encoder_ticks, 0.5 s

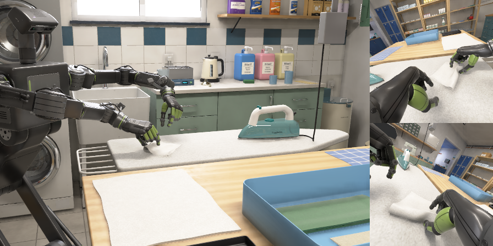R joints 87 3 -106 99 20 -68 112, 498 160 25, 32 33 -89, 91 16 38, 19, tips 15 23 125, 15 70 126, 6 43 74, -10 40 66, -21 39 59. L joints 67 82 -70 100 121 -46 -13, 468 323 69, -5 -46 -89, -91 38 -14, 17, tips 15 -24 124, 15 -69 125, 6 -43 74, -10 -40 66, -21 -39 60. Torso joints 378. Camera 1248 -1046 462, -44 87 -24, 89 45 1
3039,2086,844,3174,2271,1275,3328,19,15,23,125,15,70,126,6,43,74,-10,40,66,-21,39,59,2808,2977,1251,3183,3421,1521,1903,17,15,-24,124,15,-69,125,6,-43,74,-10,-40,66,-21,-39,60,378

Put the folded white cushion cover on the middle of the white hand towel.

3066,2083,886,3106,2504,1342,3214,15,15,25,125,15,68,126,6,43,74,-10,40,65,-21,39,59,2809,2977,1252,3183,3421,1520,1905,17,15,-24,124,15,-70,125,6,-43,74,-10,-41,65,-21,-39,59,377
